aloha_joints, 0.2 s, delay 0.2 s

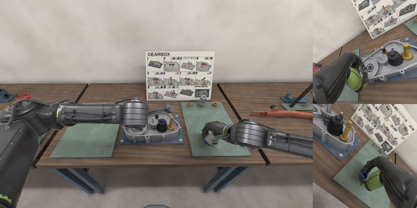R joints 78 71 -98 134 39 -61 68, 403 -231 41, 0 0 -100, 99 15 0, 18, tips 15 30 124, 24 63 126, 6 63 125, -10 43 56, -22 42 51. L joints 80 27 -85 123 45 -108 104, 432 71 111, 4 1 -100, -96 -28 -4, 0, tips 17 -35 106, 19 -55 108, 7 -45 65, -10 -42 58, -22 -41 53. Torso joints 336. Base. Head 0 43. Camera 105 -1 542, 73 0 -68, 0 -100 0
[1.405, 0.474, -1.486, 2.151, 0.790, -1.880, 1.817, 0.00, 0.017, -0.035, 0.106, 0.019, -0.055, 0.108, 0.007, -0.045, 0.065, -0.010, -0.042, 0.058, -0.022, -0.041, 0.053, 1.361, 1.234, -1.704, 2.330, 0.683, -1.068, 1.189, 0.19, 0.015, 0.030, 0.124, 0.024, 0.063, 0.126, 0.006, 0.063, 0.125, -0.010, 0.043, 0.056, -0.022, 0.042, 0.051, 0.336, 0.000, 0.000, 0.000, -0.001, 0.751]

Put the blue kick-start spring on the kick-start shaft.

[1.463, 0.330, -1.684, 2.060, 0.843, -1.879, 2.120, 0.00, 0.017, -0.037, 0.105, 0.019, -0.053, 0.107, 0.007, -0.044, 0.068, -0.010, -0.042, 0.060, -0.021, -0.041, 0.055, 1.360, 1.236, -1.691, 2.335, 0.696, -1.077, 1.182, 0.04, 0.016, 0.038, 0.122, 0.023, 0.060, 0.124, 0.006, 0.059, 0.123, -0.010, 0.043, 0.056, -0.021, 0.041, 0.051, 0.332, 0.000, 0.000, 0.000, 0.001, 0.751]
